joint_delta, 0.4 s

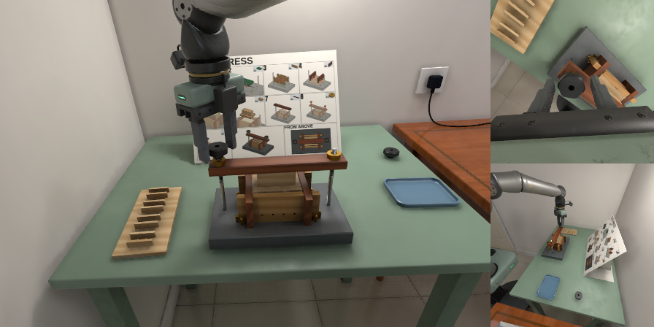R joints -36 32 20 75 -11 76 10, 426 436 934, 0 0 -100, 72 -70 0, 54. Torso joints 355. Base. Camera -19 381 1156, 87 2 -50, -1 -100 -6

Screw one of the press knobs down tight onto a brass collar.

R525508542496480509306500 B500500500
